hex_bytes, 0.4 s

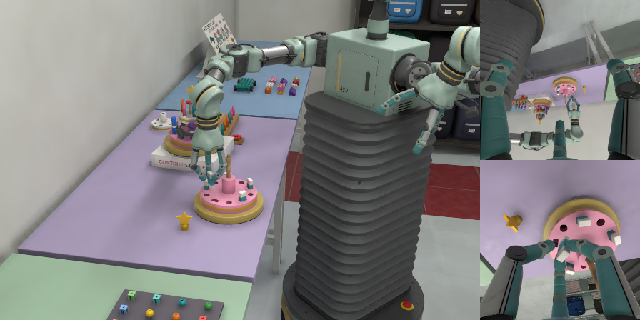R -87 705 1397, 0 100 0, 82 0 57, 21, tips 0 -18 147, 16 10 147, -17 9 147. L 415 490 1222, -37 91 22, -4 22 -98, 142, tips 0 82 147, 71 -41 147, -71 -41 147. Base. Camera 831, 0 43 90, 100 -1 0

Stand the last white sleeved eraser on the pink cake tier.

72C7CB8878137FC53BF49800800800800800800800800800800800800800800800000800800800800800800800800800800800800
